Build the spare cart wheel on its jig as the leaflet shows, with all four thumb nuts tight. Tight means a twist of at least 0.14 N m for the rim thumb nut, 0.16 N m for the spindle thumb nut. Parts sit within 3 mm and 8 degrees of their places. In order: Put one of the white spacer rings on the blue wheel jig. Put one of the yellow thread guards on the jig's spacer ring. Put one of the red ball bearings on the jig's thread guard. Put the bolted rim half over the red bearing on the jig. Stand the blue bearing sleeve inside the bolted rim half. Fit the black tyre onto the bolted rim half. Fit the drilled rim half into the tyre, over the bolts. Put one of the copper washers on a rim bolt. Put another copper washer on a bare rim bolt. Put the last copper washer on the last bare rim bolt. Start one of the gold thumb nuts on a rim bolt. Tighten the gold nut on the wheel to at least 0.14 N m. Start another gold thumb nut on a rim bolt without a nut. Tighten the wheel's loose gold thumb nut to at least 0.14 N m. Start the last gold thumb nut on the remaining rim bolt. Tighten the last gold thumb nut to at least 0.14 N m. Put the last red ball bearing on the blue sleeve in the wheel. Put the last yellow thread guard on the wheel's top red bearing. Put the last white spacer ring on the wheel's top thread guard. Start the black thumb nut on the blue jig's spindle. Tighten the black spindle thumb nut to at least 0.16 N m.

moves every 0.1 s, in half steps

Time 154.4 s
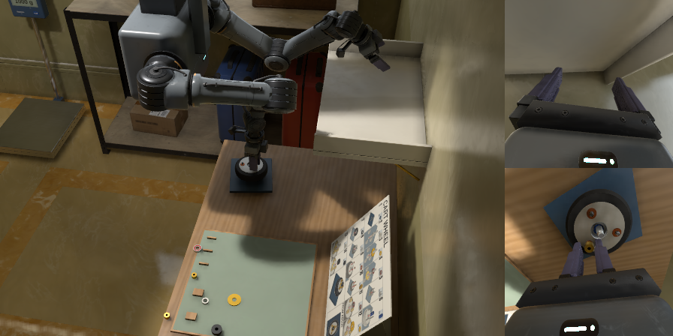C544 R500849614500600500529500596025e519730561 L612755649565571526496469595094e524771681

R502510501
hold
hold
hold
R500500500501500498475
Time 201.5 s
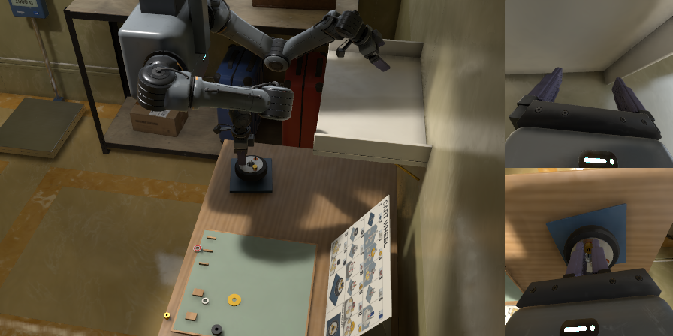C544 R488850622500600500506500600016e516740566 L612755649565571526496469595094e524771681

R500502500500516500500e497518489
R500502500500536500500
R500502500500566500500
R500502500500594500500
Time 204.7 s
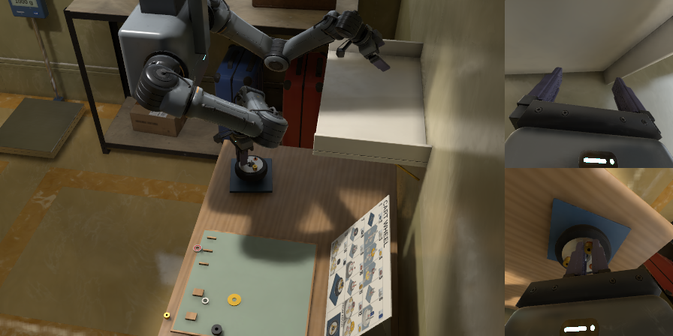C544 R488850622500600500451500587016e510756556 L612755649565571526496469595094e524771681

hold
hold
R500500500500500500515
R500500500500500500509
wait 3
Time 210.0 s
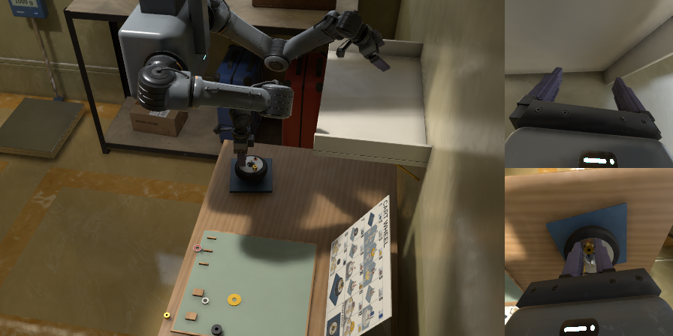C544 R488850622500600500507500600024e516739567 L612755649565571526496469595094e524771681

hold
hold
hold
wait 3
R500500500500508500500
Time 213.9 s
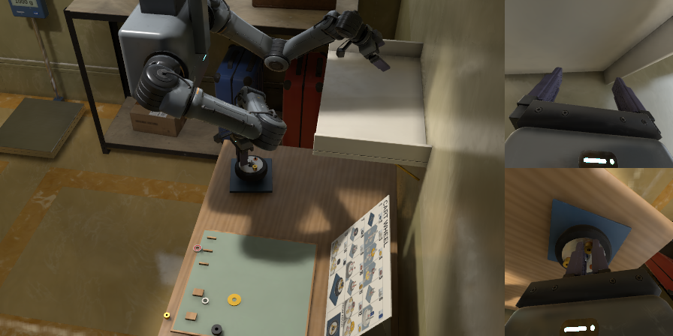C544 R488850622500600500452500588016e510758556 L612755649565571526496469595094e524771681

hold
R500500500500500500515
R500500500500500500509
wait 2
R500496500
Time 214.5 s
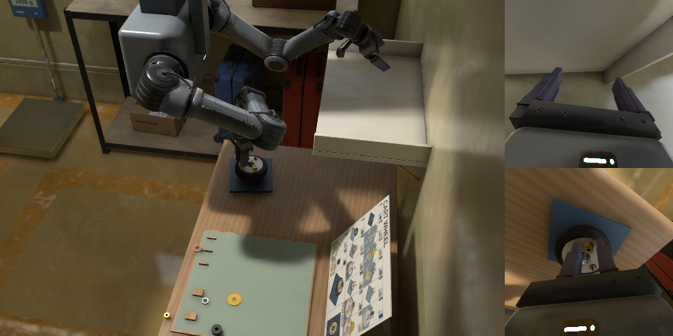C544 R488850622500600500452500588025e510758556 L612755649565571526496469595094e524771681

R500478500e513474505
R500464500500492500500e522454510
R500474500500454500500e520454513
R499492502500414500500e515464515
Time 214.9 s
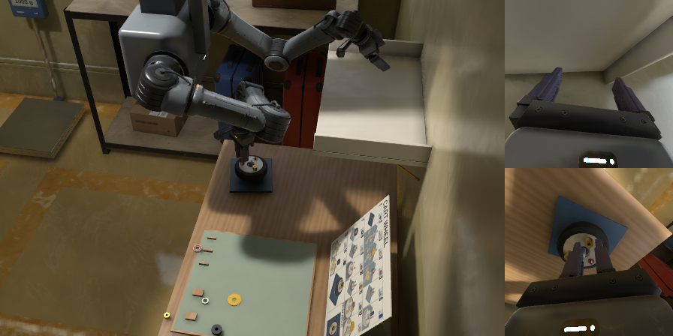C544 R488845622500600500446500584025e513751558 L612755649565571526496469595094e524771681

R499500502500396500500e512468516
R500500500500392500500
R500498500500390500500e508476511
R500500500499392502500
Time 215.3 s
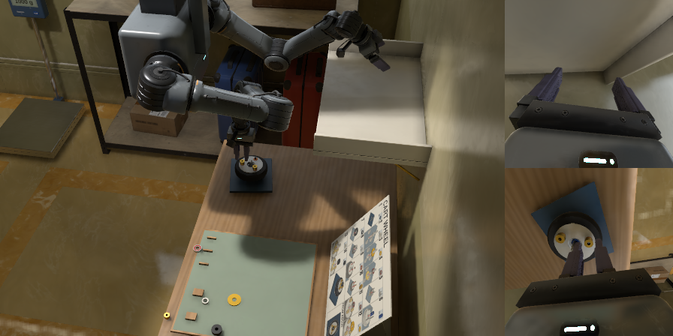C544 R488845622500600500401500511025e515745561 L612755649565571526496469595094e524771681

R500500500500392500500
R500500500500392500500e507474513
R500500500500392500500e500500500
R500500500500392500500e499504497
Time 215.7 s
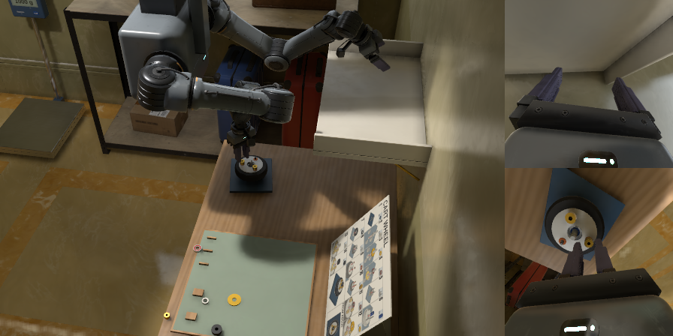C544 R488845622500600500425500434025e516741563 L612755649565571526496469595094e524771681

R500500500500392500500e499504497
R502500501500392500500e500500500
R500500500500392500500e501500498
R500500500500390500500e501496503
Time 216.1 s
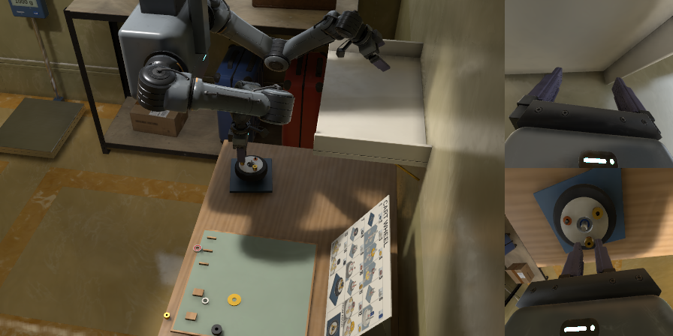C544 R488845622500600500498500400025e516741563 L612755649565571526496469595094e524771681

R500500500500392500500e500498500
R500500500500392500500e500502496
R500500500500392500500e501500498
R500500500500392500500e501500498
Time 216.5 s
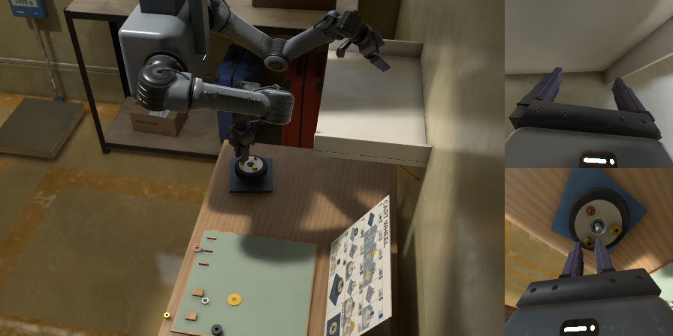C544 R488845622500600500572500431025e516741563 L612755649565571526496469595094e524771681

R500500500500392500500e500500500
R500500500500392500500e500504496
R500500500500392500500e502496501
R500500500500392500500e501498498
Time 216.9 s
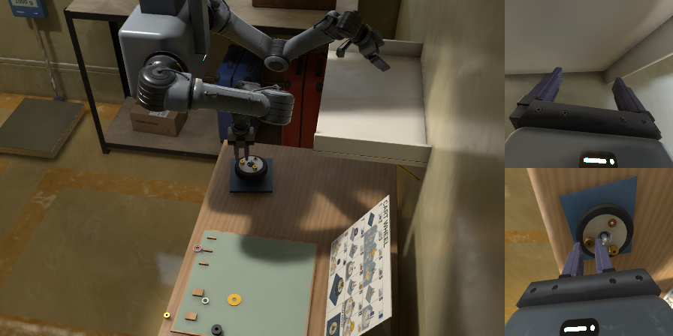C544 R488845622500600500600500507025e516741563 L612755649565571526496469595094e524771680

R502500501500390500500e499502497
R500500500500392500500e500502496
R500500500500392500500e502496501
R500500500500394500500e500500500
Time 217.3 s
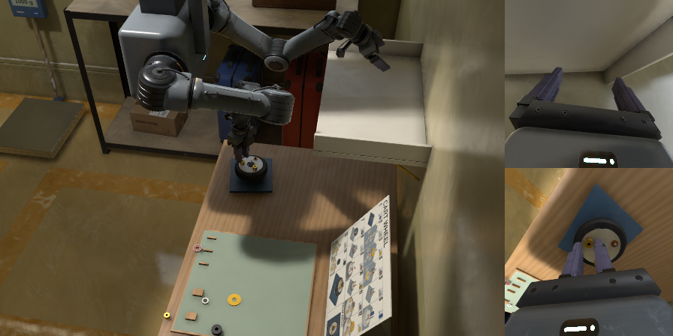C544 R488845622500600500562500578025e516741563 L612755649565571526496469595094e524771681

R500500500500404500500
R500502500500418500500
R500512500500452500500
R500520500499484502500
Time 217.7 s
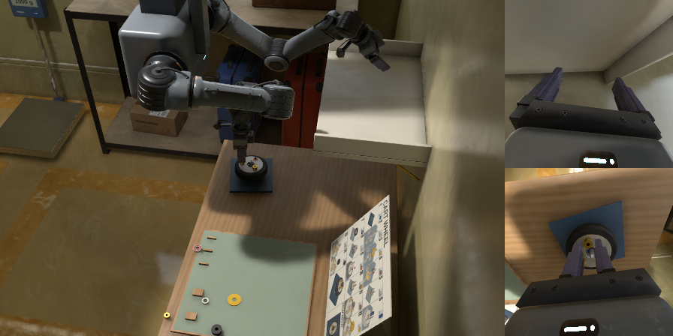C544 R488846622500600500509500600025e517739565 L612755649565571526496469595094e524771681

R498524499
R500520500
R500510500
hold
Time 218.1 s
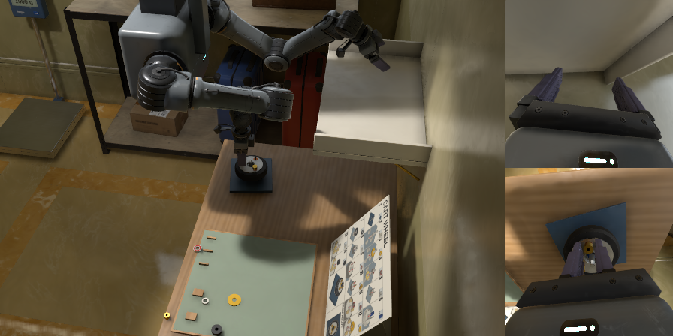C544 R488850622500600500508500600025e516741566 L612755649565571526496469595094e524771681

hold
R500500500500500500475
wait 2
R498500499
hold
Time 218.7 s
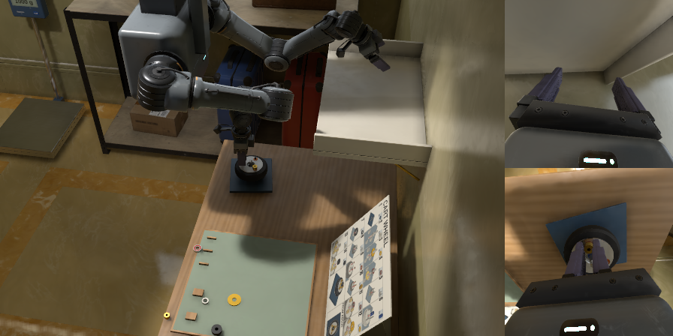C544 R488850622500600500508500600017e516741566 L612755649565571526496469595094e524771681

hold
hold
hold
R500500500500510500500
R500502500500526500500
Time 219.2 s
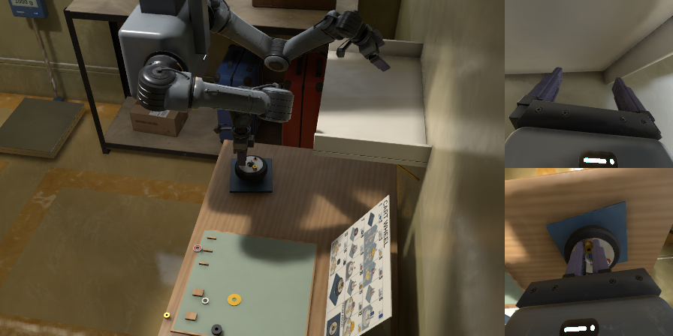C544 R488850622500600500514500599017e516741565 L612755649565571526496469595094e524771681

R500502500500550500500e493528483
R500502500500580500500
R500502500500600500500
R500502500500606500500
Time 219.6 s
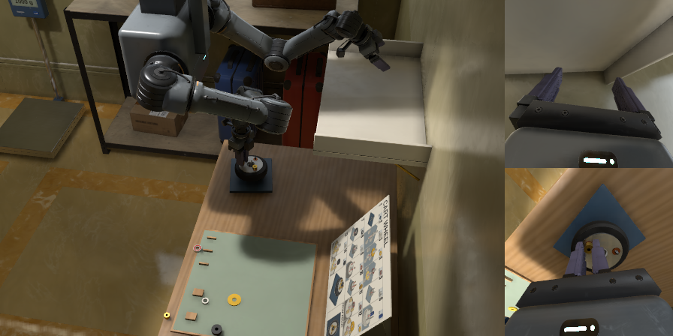C544 R488850622500600500569500572017e514748561 L612755649565571526496469595094e524771681

R500502500500608500500
R500502500500606500500
R500502500500606500500e490524488
R500502500500608500500e496510495
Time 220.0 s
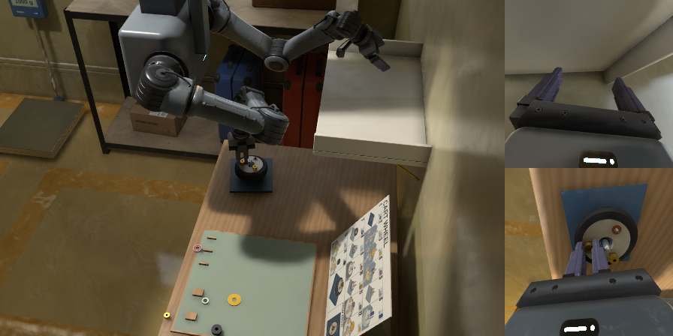C544 R488850622500600500600500510016e511755557 L612755649565571526496469595094e524771680

R500502500500608500500e501496503
R500502500500606500500e500500500
R500502500500604500500e499502502
R498502499500606500500e498504499
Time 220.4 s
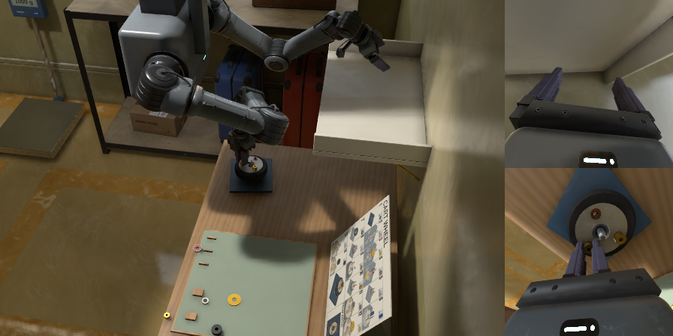C544 R488850622500600500568500427016e511755557 L612755649565571526496469595094e524771681

R500502500500606500500e499500502
R500502500500606500500e500502500
R500500500500606500500e503496504
R500500500500606500500e498502499
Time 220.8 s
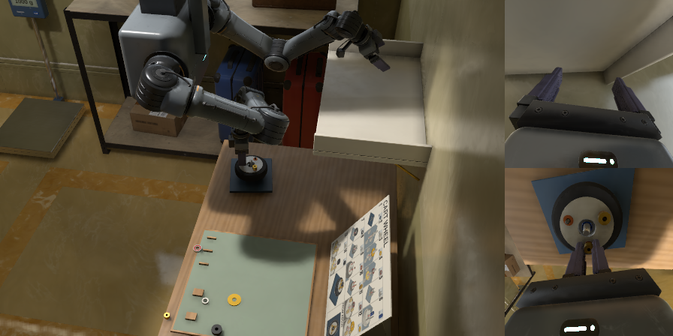C544 R488850622500600500494500400016e512754557 L612755649565571526496469595094e524771680

R500500500500606500500e499500502
R498502499500606500500e498504499
R500500500500606500500e501500503
R500500500499606502500e501498503
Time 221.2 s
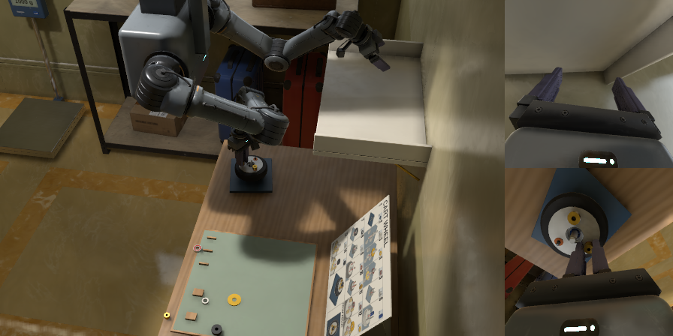C544 R488850622500600500430500428016e511755557 L612755649565571526496469595094e524771681

R500500500499606502500e501498503
R498500499500606500500e500500500
R498500499500606500500e500500500
R500500500500606500500e498502499
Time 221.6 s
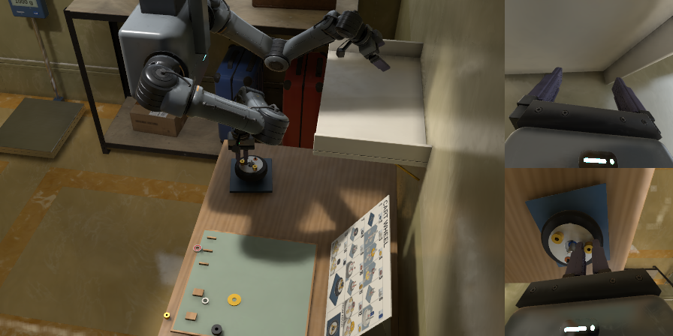C544 R488850622500600500401500511016e511755557 L612755649565571526496469595094e524771680

R500500500500606500500e498502499
R500500500500606500500e498504499
R500500500500600500500e500500500
R500500500500590500500
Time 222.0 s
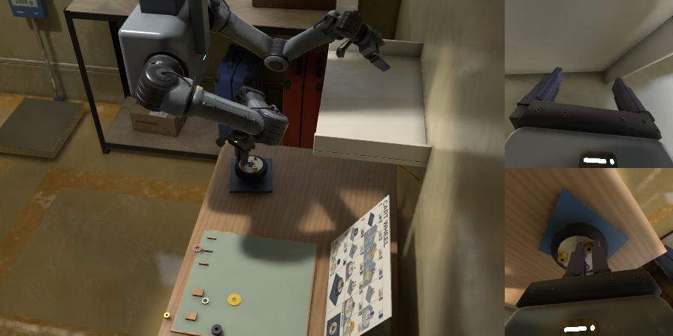C544 R488850622500600500437500578016e511755557 L612755649565571526496469595094e524771681

R500500500500564500500e495512493
R498500499500528500500
hold
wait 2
R500500500500500500514
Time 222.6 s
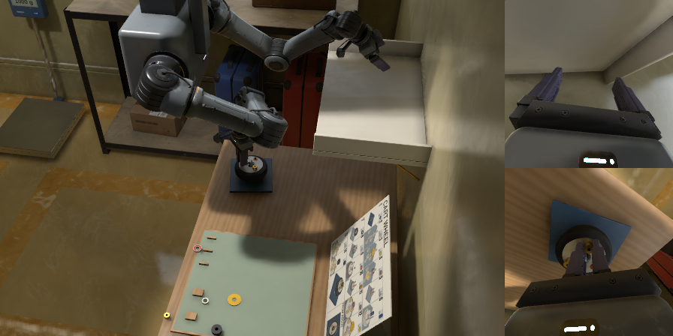C544 R488850622500600500454500589016e510757556 L612755649565571526496469595094e524771681

R500500500500500500509
hold
hold
R500490500
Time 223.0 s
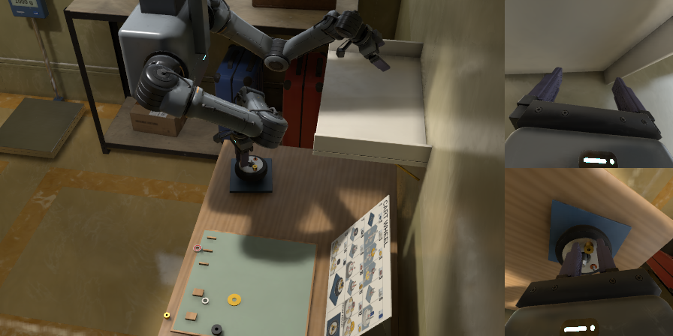C544 R488850622500600500454500589028e510757556 L612755649565571526496469595094e524771681

R500470500e512476504
R500466500500478500500e522450514
R502482501500436500500e521448520
R499496502500408500500e515460519
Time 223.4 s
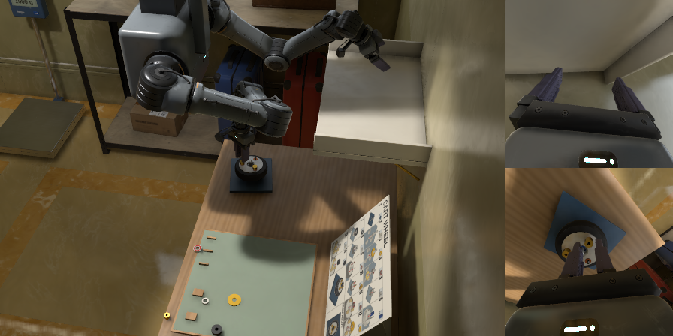C544 R488845622500600500428500570025e514748559 L612755649565571526496469595094e524771681

R498500499500400500500
R500500500500398500500e506480510
R502500501499398502500
R502500501500398500500
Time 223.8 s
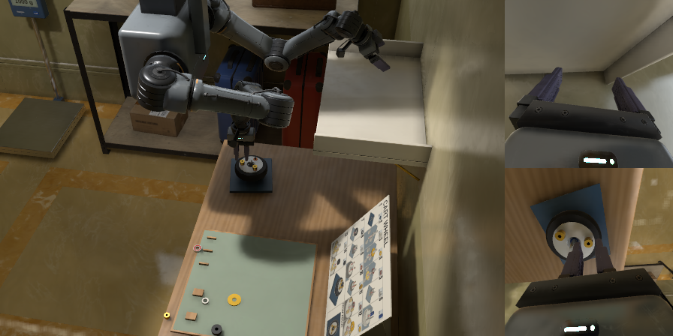C544 R488845622500600500400500509025e516743562 L612755649565571526496469595094e524771681

R500500500500398500500e504484509
R498500499500400500500e499504497
R500500500500400500500e500500500
R500500500500398500500e499502497
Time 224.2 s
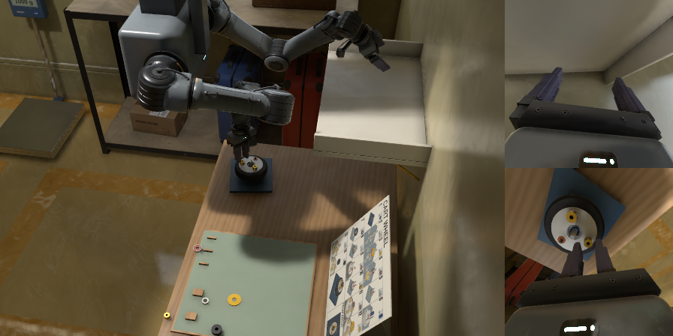C544 R488845622500600500429500430025e516741563 L612755649565571526496469595094e524771680

R502498501500398500500e500498500
R500500500500398500500e499504497
R500500500500398500500
R500500500500400500500e501500498
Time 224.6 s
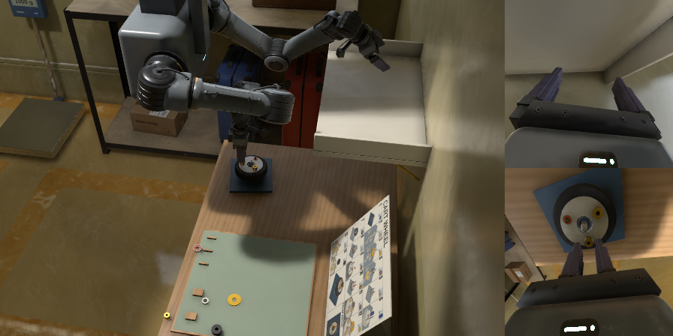C544 R488845622500600500499500400025e516741563 L612755649565571526496469595094e524771681

R502500501501400498500e501500498
R500500500500398500500e500504496
R500500500500398500500e500498500
R500500500500398500500e499502497
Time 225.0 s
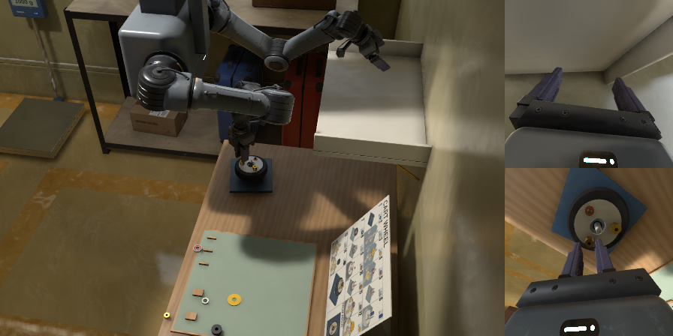C544 R488845622500600500570500428025e516741563 L612755649565571526496469595094e524771681

R500500500500398500500e502496501
R500500500500404500500e499504497
R500500500500414500500
R500508500500440500500
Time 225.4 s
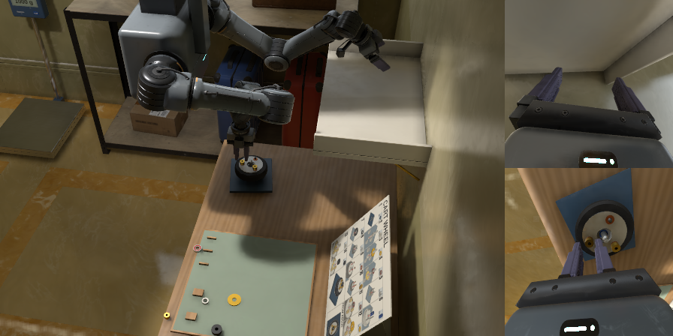C544 R488845622500600500599500488025e516741563 L612755649565571526496469595094e524771681

R500518500500472500500e496514498
R500524500e491536486
R500522500e490534488
R500516500e493522492
